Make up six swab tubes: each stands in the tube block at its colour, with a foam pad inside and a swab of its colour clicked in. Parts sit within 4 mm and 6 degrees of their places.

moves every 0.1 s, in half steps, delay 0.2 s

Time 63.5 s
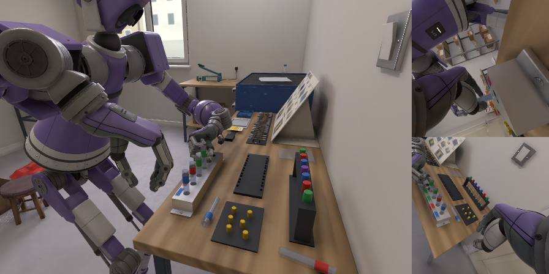C522 R473554336500600500598500521019t515530625i521564625m504564625r488564622e378508310 L496584410518530406598503520005t515468624i516440625m506455565r490458558e473566520

L500508500
hold
hold
Lt502493498i501507498
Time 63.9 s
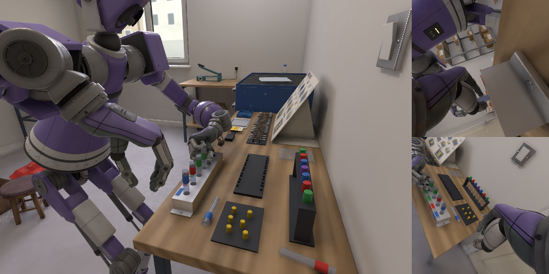C522 R473554336500600500598500521019t515530625i521564625m504564625r488564622e378508310 L496586410518530406598503520004t515467624i516440625m506455565r490458558e474566520

Lt502492498i501508498m500500499r500499499
L500502500500498500500t501496499i501504499
L500502500500496500500t500501500i501500500m500500501r500501500
L500502500500494500500i500499500m500500501r500501501
L500500500500494500500t500502500i499498500
L498500501500494500500t500502500i499498500
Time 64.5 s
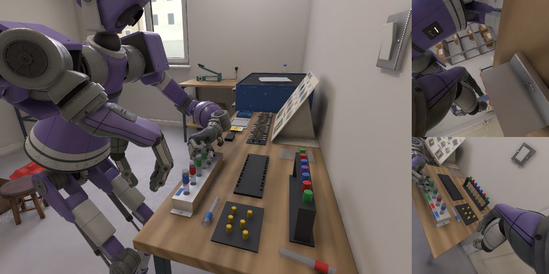C522 R473554336500600500598500521019t515530625i521564625m504564625r488564622e378508310 L496586410521530407597503523006t514469624i516439625m506455565r490458557e473566521

L500500500500494500500t500503500i499497500
L499496508t500503500i500496500m500500502r500500502
L494492523i500496500m500501505r500501505
L491484543t501502500m500500504r500501506
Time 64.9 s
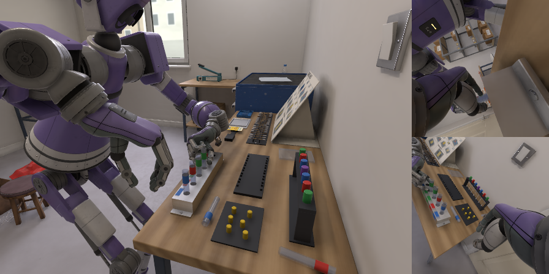C522 R473554336500600500598500521019t515530625i521564625m504564625r488564622e378508310 L496586410524530408596503526011t514472624i515436625m507455566r490458558e471566523

L490474556503502500500m500499504r500501505
L491452550510508500500m500500502r500501503
L496424532520516498500m500500502r500500502e541436523
L502416496525522497500m500500502e571462482
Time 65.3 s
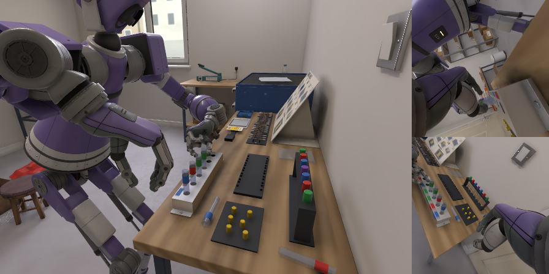C522 R473554336500600500598500521019t515530625i521564625m504564625r488564622e378508310 L494579421522533408597502524014t515473624i515433625m507455571r490460565e469557531

L510430451528524498500r500500501e593502430
L516450418529524499500m500500502e609520387
L520474403528522498500
L521490397529522496500
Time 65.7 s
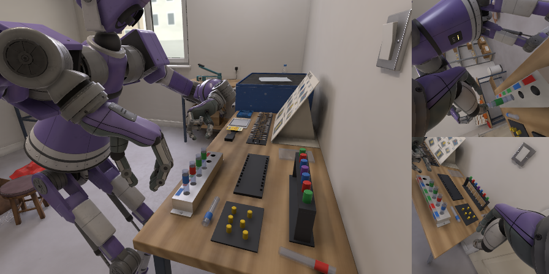C522 R473554336500600500598500520019t515530625i521564625m504564625r488564622e378508310 L495565413508551414600498508014t515473624i515433625m507456573r490460566e488554519

L520504396529522496500
L517516400528522498500
L517526402528522498500
L518538407528520495500
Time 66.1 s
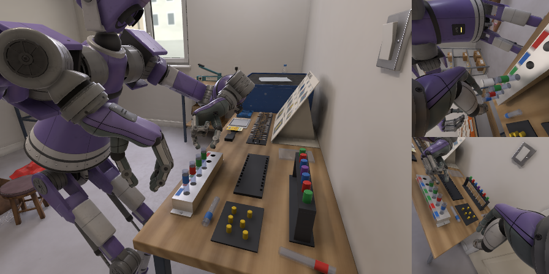C522 R473554336500600500598500520019t515530625i521564625m504564625r488564622e378508310 L499567392495568427599496489014t515473624i515433625m507456574r490460566e505553487

L517552412528520495500
L512560430525518497500
L509562450522516497500
L505552472515512497500
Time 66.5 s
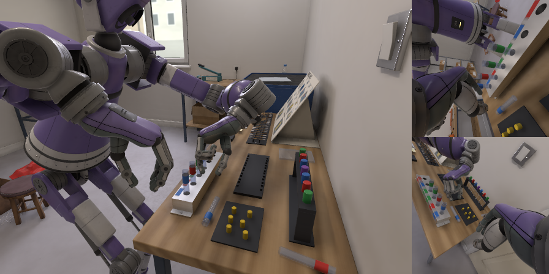C522 R473554336500600500598500520019t515530625i521564625m504564625r488564622e378508310 L502578374486582444596499473014t515473624i515433625m507456574r490460566e508547458

L504538488510508498500e492490464
L502522496506504498500
hold
L500502500
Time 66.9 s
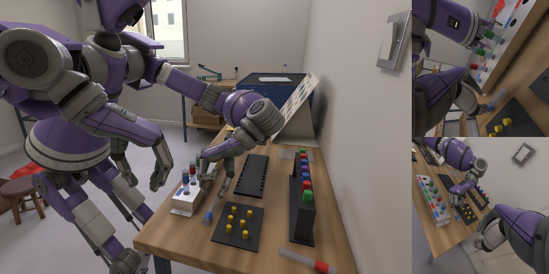C522 R473554336500600500598500521019t515530625i521564625m504564625r488564622e378508310 L502586370483587453594500466014t515473624i515433625m507456574r490460566e506545448

hold
hold
L500514500
L500530500500498500500
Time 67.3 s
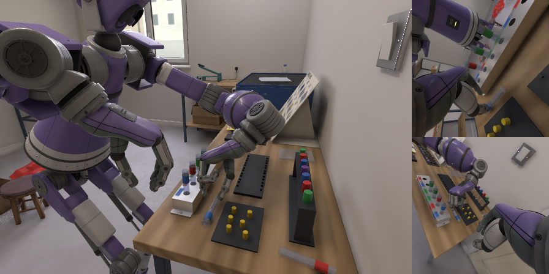C522 R473554336500600500598500521019t515530625i521564625m504564625r488564622e378508310 L502586370483587453594500466014t515473624i515433625m507456574r490460566e506545448

L499540498
L499540498
L502530499
L502518499
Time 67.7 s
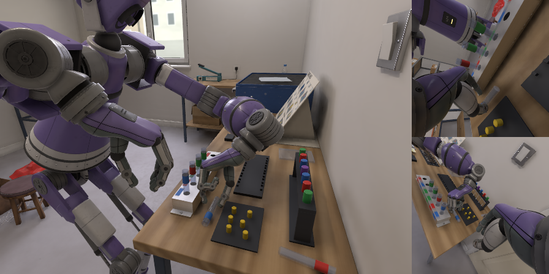C522 R473554336500600500598500521019t515530625i521564625m504564625r488564622e378508310 L502594370484587453594500467014t515473624i515433625m507456574r490460566e504548447

L500510500
hold
Lt500502501
Lt501503501
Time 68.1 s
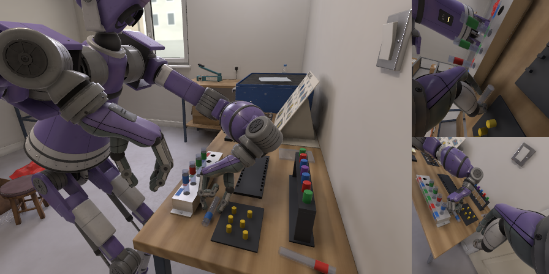C522 R473554336500600500598500521019t515530625i521564625m504564625r488564622e378508310 L502596370484587453594500467012t514472624i515433625m507456574r490460566e503549447

Lt501501501i500503500
L500502500502500499500t501497501i500505500
L499500498504500499500i500505500
Lt500496500i500506500
Lt500494500i500506500
L500502500t500494500i500506500
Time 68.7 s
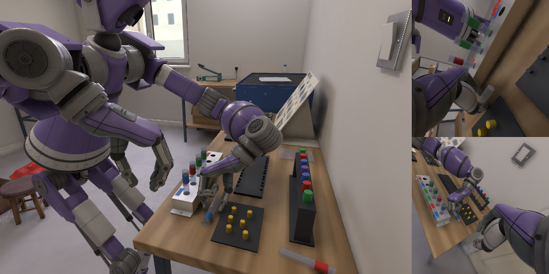C522 R473554336500600500598500521019t515530625i521564625m504564625r488564622e378508310 L502596370484588455594500467007t515469625i515438626m507456574r490460566e503549446

L500500500t501498499i501504499
L500488500t501493497i501509497m500501499r500500499
L503474505t501488495i502513495m500500497r500500497
L515468536t501491497i501508497
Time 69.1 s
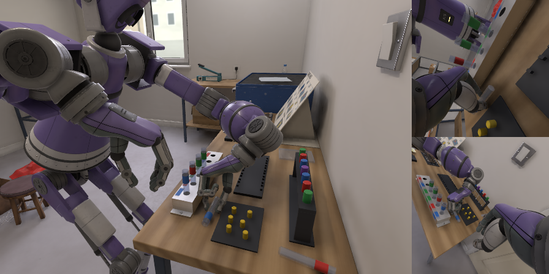C522 R473554336500600500598500521019t515530625i521564625m504564625r488564622e378508310 L502595370484588455594500467005t515468625i516441626m507456574r490460566e504549446

L525472570498498501500t501493498i501505498m500500497r500500497e526496575
L534482593t501492498i501506498m500500497r500500497
L539492600498498501500t501491498i501508498m500500497
L533504589t501490497i502510497m500500497r500500497
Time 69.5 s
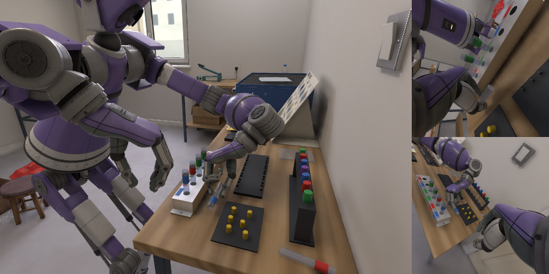C522 R473554336500600500598500521019t515530625i521564625m504564625r488564622e378508310 L507590383485587454595500468004t515468624i516440625m507456570r490460562e508548460

L526512572498500501500t501489497i502512496m500500497r500499497
L514518541t501488496i502513495m500500497
L505522514t501492498i501509497m500500497r500499498
L500516500t501494498i501506498r500499498
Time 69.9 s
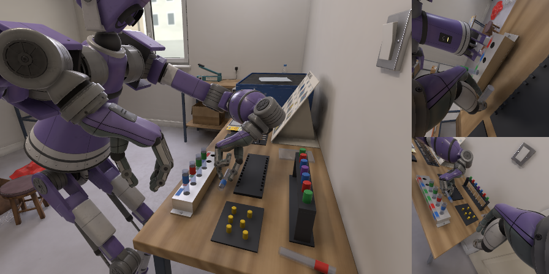C522 R473554336500600500598500521019t515530625i521564625m504564625r488564622e378508310 L513592398485586452595500469004t515467624i516441625m507456566r490459558e508550473

Lr500499499
Lr500499500
Lm500500501
L500502500
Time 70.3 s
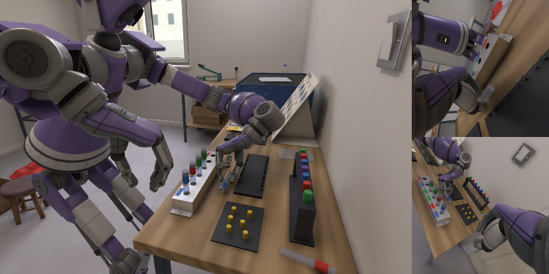C522 R473554336500600500598500521019t515530625i521564625m504564625r488564622e378508310 L513594398484587452595500469004t515468624i516441625m507456564r490458557e508551473

L500506500
L500512500
L502512499
L500510500
L500506500
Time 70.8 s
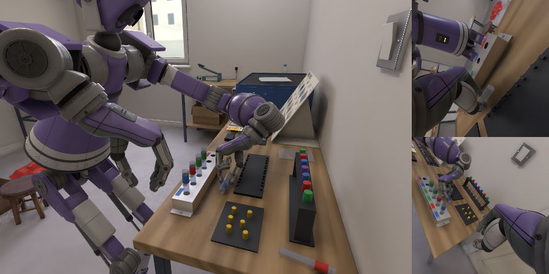C522 R473554336500600500598500521019t515530625i521564625m504564625r488564622e378508310 L513595398484587452595500469004t515468624i516440625m507456565r490458557e508551473

hold
hold
L500500500500498500500t500495499i500505499
L500500500500494500500t500498500i500502500
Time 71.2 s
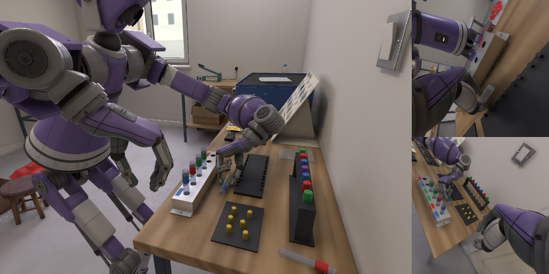C522 R473554336500600500598500521019t515530625i521564625m504564625r488564622e378508310 L513596398484587452595500469004t515468624i516440625m507456565r490458557e507552473

L500500500500494500500t500501500i500499500
L500500500500494500500t500501500
L500502500500494500500t500502500i500498500
L501498502t500502500i500497500e504494509
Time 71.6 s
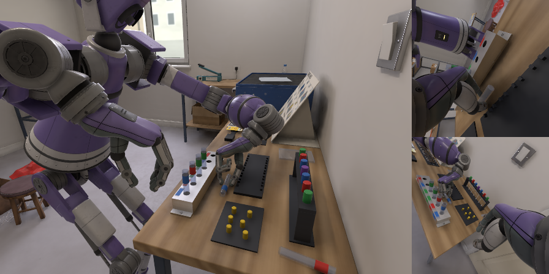C522 R473554336500600500598500521019t515530625i521564625m504564625r488564622e378508310 L513596398486587452596500472006t515469624i516439626m507456565r490458557e507552474

L500484500502498499500t500505500i499494500m500500501r500501501
L503466498506498498500t500504500i499494500m500500502r500501505
L511456492518500495500t500502500r500502506
L524454486529502492500i500499500m499502505r500501506
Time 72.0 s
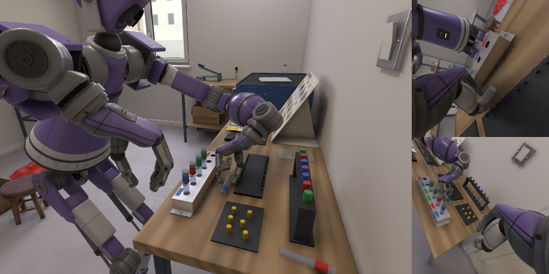C522 R473554336500600500598500521019t515530625i521564625m504564625r488564622e378508310 L513593398488588453597500475013t515473624i515434626m507456566r490459559e508550475

L534460479535504490500r500501504e517440424
L537468476536504489500m500501504e514426412
L542472476538504488500m500500502e503418403
L538476478537502486500m500500502r500500501e490428399
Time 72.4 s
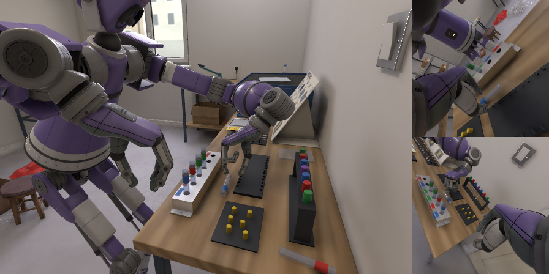C522 R473554336500600500598500521019t515530625i521564625m504564625r488564622e378508310 L520585395493597476596500472013t515473624i515432626m506458571r490460565e512537459

L513482484537502486500m500500502e483446417
L479492491535502487500m500499502e484474445
L458506500535502487500e489490466
L450516506536504489500e486500470
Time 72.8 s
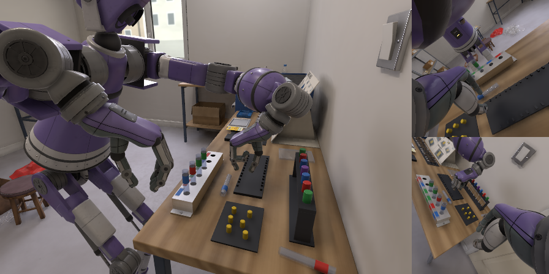C522 R473554336500600500598500521019t515530625i521564625m504564625r488564622e378508310 L523581393502600503596499471013t515473624i515432626m507458573r490460566e509526442

L453520506535504490500m500499501
L462520505528502490500
L476518504518500495500
L488514504510500498500
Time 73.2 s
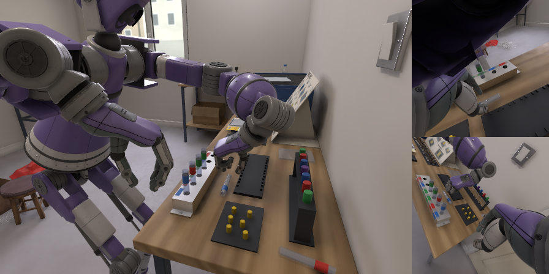C522 R473554336500600500598500521019t515530625i521564625m504564625r488564622e378508310 L514585395510596527595499468014t515473624i515432626m507456574r490460566e506527436

L496506501506500498500
hold
L500500500
hold
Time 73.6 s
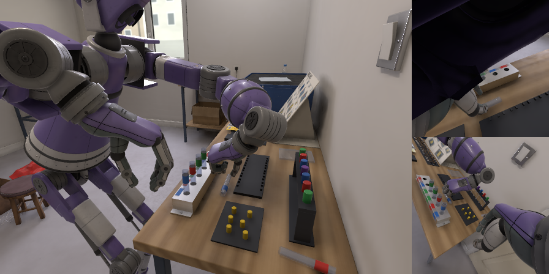C522 R473554336500600500598500521019t515530625i521564625m504564625r488564622e378508310 L512586396511594533595499468014t515473624i515433626m507456574r490460566e505528435

L500504500
L500516500500498503500
L503528500500496503500
L503536500500496500500
L500536500
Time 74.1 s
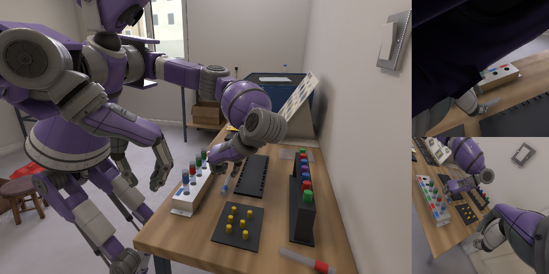C522 R473554336500600500598500521019t515530625i521564625m504564625r488564622e378508310 L512589396510594533595501469014t515473624i515433626m507456574r490460566e504530434

L499530498
L499520498
L500510500
hold
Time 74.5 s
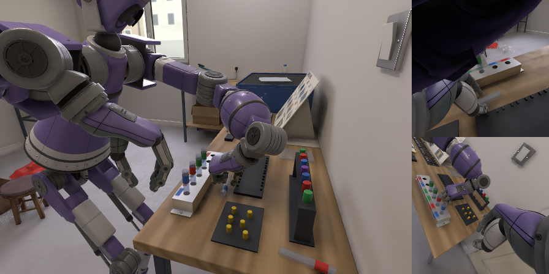C522 R473554336500600500598500521019t515530625i521564625m504564625r488564622e378508310 L513595395510594533596500471014t515473624i515433626m507456574r490460566e502534432

hold
L500500500498500501500t500498500i500504500
L498502501496500501500t500496500i500506500
L498502501496500501500i500506500
